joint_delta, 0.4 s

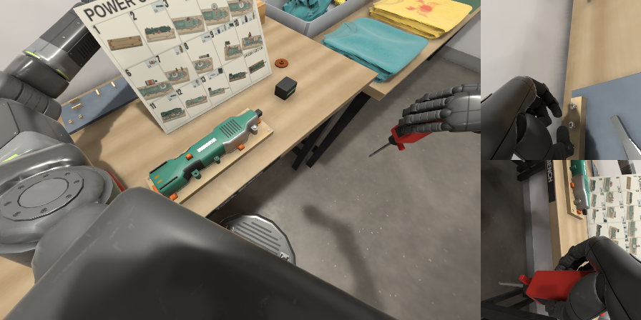R joints 71 59 -43 106 -70 81 104, 470 -209 98, 42 17 -89, -37 93 0, 36, tips 13 19 124, 20 70 125, 5 71 125, -13 71 122, -26 67 109. L joints 74 78 -59 79 64 -56 5, 551 613 40, 6 28 -96, -99 -10 -9, 5, tips 18 -33 106, 18 -62 108, 6 -43 74, -10 -40 66, -22 -39 59. Torso joints 202. Base. Head 26 57. Camera 120 31 405, 37 23 -90, 43 -90 -6

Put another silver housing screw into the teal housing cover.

R501500500500500500501485t502538487i500479493m500491497r500495499l500499501 L491502497502498511506501t500500500i500500500m500500500r500500500l500500500 B500500500
